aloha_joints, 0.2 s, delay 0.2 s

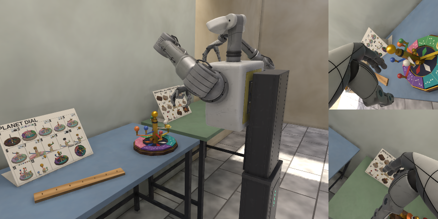R joints -8 90 57 122 98 -100 31, 408 -526 521, 0 0 -100, 100 0 0, 104, tips 9 -10 133, 25 112 135, 7 113 135, -11 113 131. L joints 122 0 -92 106 106 -108 143, 408 -123 279, -11 46 -88, -87 -47 -14, 59, tips 12 -13 134, 26 -88 136, 7 -88 135, -11 -43 71. Torso joints 791. Base. Camera -329 1010 611, 58 -77 -26, -80 -60 -1
[2.123, -0.001, -1.613, 1.843, 1.845, -1.884, 2.498, 0.57, 0.012, -0.013, 0.134, 0.026, -0.088, 0.136, 0.007, -0.088, 0.135, -0.011, -0.043, 0.071, -0.148, 1.568, 1.003, 2.134, 1.709, -1.739, 0.542, 1.00, 0.009, -0.010, 0.133, 0.025, 0.112, 0.135, 0.007, 0.113, 0.135, -0.011, 0.113, 0.131, 0.791, 0.000, 0.000, 0.000]

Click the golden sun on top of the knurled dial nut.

done
